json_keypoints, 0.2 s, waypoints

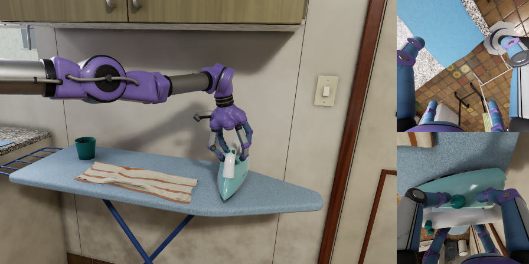R 642 -830 995, 10 -22 -97, 56 -79 24, 75, tips 0 -47 179, 49 0 178, 0 47 179, -49 0 178. L 444 406 1199, 0 0 -100, 0 -100 0, 195, tips 0 110 179, 110 0 179, 0 -110 179, -110 0 179. Camera -268 -806 1345, 95 11 -30, 13 -99 3
{"right": {"points": [630.2, -803.0, 1111.3, 615.6, -792.1, 983.6, 668.8, -867.1, 1006.2], "thumb": [0.0, -47.3, 178.6], "index": [49.3, 0.2, 178.4], "middle": [-0.2, 47.1, 178.9], "ring": [-49.2, -0.1, 178.4]}, "left": {"points": [444.0, 405.6, 1319.3, 444.1, 297.9, 1199.2, 444.0, 513.3, 1199.3], "thumb": [0.0, 109.8, 178.8], "index": [109.9, 0.0, 178.8], "middle": [0.0, -109.9, 178.8], "ring": [-109.9, 0.0, 178.8]}}

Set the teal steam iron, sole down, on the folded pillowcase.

{"right": {"points": [630.2, -803.1, 1111.4, 617.8, -795.2, 984.6, 666.7, -864.1, 1005.3], "thumb": [0.0, -43.3, 178.6], "index": [45.3, 0.2, 178.4], "middle": [-0.2, 42.1, 178.9], "ring": [-45.2, -0.1, 178.4]}}
